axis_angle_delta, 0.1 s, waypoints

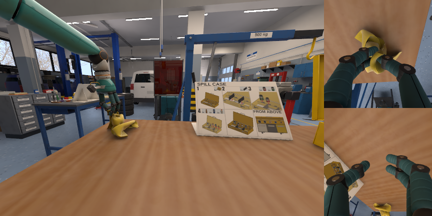R 502 -267 1047, 19 14 -97, -97 16 -16, 30, tips 0 -24 146, 12 23 147, -12 23 147. L 562 442 977, 12 -1 -99, -8 100 -2, 0, tips 0 4 146, 12 -7 148, -12 -14 146. Base. Head 22 12. Camera 195 35 1096, 91 36 -21, 37 -93 0

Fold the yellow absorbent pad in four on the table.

right position: -0.3 1.4 -0.2; rotation: 0.96 -0.22 -0.16 6.2; gripper: 5.0; thumb: 0.0 -0.9 -0.1; index: 0.0 1.0 0.0; middle: 0.0 1.1 0.0
left position: 0.0 -2.4 2.5; rotation: -0.81 -0.47 -0.35 0.4; thumb: 0.0 -1.5 -0.8; index: 0.0 1.6 -0.7; middle: 0.0 0.8 -0.3
base: 0.0 0.0 0.1
